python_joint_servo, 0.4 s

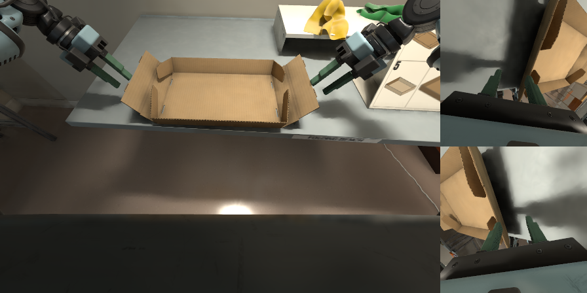R joints 120 54 -81 80 113 -82 28, 592 -296 83, 2 50 -87, -4 -87 -50, 50. L joints 123 48 -85 69 -63 85 -162, 617 298 84, -2 -50 -87, -4 -87 50, 50. Torso joints 306. Base. Head 0 60. Camera 211 0 389, 50 0 -87, 0 -100 0
right.servo_j([2.099, 0.946, -1.410, 1.398, 1.978, -1.430, 0.486])
right.gripper.move(0.050)
left.servo_j([2.155, 0.845, -1.490, 1.202, -1.103, 1.479, -2.831])
left.gripper.move(0.050)
torso.move(0.306)
base.move(0.000, 0.000, 0.000)
head.move(0.002, 1.052)

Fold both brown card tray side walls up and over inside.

right.servo_j([2.093, 0.939, -1.411, 1.396, 1.974, -1.424, 0.487])
left.servo_j([2.149, 0.841, -1.491, 1.204, -1.105, 1.472, -2.829])
